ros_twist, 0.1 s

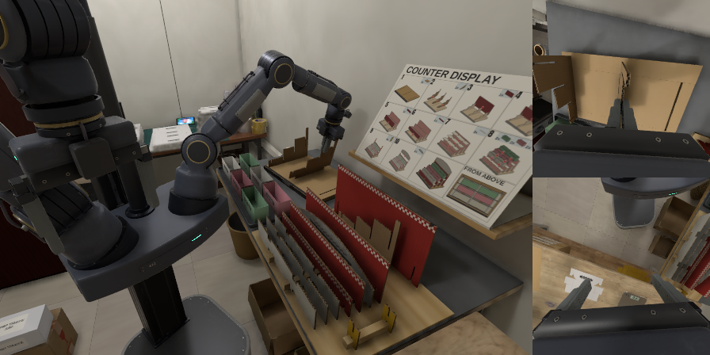R 407 -179 378, 0 0 -100, 0 100 0, 110. L 219 701 137, -23 2 -97, 93 -29 -22, 3. Base. Camera 759 -251 585, -60 65 -47, 75 67 -4

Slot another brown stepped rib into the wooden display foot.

right_twist: {linear: {x: 0.000, y: 0.000, z: 0.000}, angular: {x: 0.00, y: 0.00, z: 0.00}}
right_gripper: {position: 0.110}
left_twist: {linear: {x: -0.053, y: 0.022, z: 0.000}, angular: {x: -0.12, y: -0.37, z: 0.00}}
left_gripper: {position: 0.000}
cmd_vel: {linear: {x: 0.000, y: 0.000}, angular: {z: 0.00}}
